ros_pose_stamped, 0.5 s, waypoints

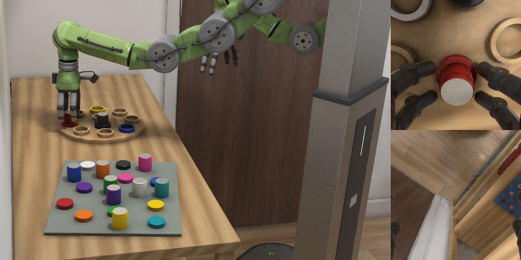R 410 -97 140, 0 0 -100, 0 100 0, 126, tips 18 -74 147, 18 74 147, -18 74 147, -18 -74 147. L 613 414 45, 0 0 -100, -62 78 0, 41, tips 18 29 146, 18 -28 146, -18 -28 146, -18 30 147. Base. Camera -798 1706 802, 54 -75 -39, -80 -60 5
right_pose: {position: {x: 0.4097, y: -0.0969, z: 0.1401}, orientation: {x: 0.000, y: -1.000, z: 0.000, w: 0.001}}
right_gripper: {position: 0.1261}
right_thumb: {thumb_x: 0.0184, thumb_y: -0.0738, thumb_z: 0.1467}
right_index: {index_x: 0.0184, index_y: 0.0736, index_z: 0.1467}
right_middle: {middle_x: -0.0184, middle_y: 0.0736, middle_z: 0.1467}
right_ring: {ring_x: -0.0184, ring_y: -0.0736, ring_z: 0.1467}
left_pose: {position: {x: 0.6133, y: 0.4142, z: 0.0453}, orientation: {x: -0.330, y: 0.944, z: 0.000, w: 0.000}}
left_gripper: {position: 0.0413}
left_thumb: {thumb_x: 0.0185, thumb_y: 0.0291, thumb_z: 0.1464}
left_index: {index_x: 0.0184, index_y: -0.0282, index_z: 0.1464}
left_middle: {middle_x: -0.0184, middle_y: -0.0283, middle_z: 0.1463}
left_ring: {ring_x: -0.0184, ring_y: 0.0298, ring_z: 0.1465}
base: {forward: 0.0000, left: 0.0000, turn_left: 0.000}

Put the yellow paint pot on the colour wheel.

right_pose: {position: {x: 0.4097, y: -0.0969, z: 0.1401}, orientation: {x: 0.000, y: -1.000, z: 0.000, w: 0.000}}
left_pose: {position: {x: 0.6118, y: 0.4162, z: 0.0862}, orientation: {x: -0.330, y: 0.944, z: 0.000, w: 0.001}}
left_gripper: {position: 0.0403}
left_thumb: {thumb_x: 0.0182, thumb_y: 0.0280, thumb_z: 0.1464}
left_index: {index_x: 0.0184, index_y: -0.0280, index_z: 0.1467}
left_middle: {middle_x: -0.0184, middle_y: -0.0278, middle_z: 0.1465}
left_ring: {ring_x: -0.0184, ring_y: 0.0286, ring_z: 0.1468}
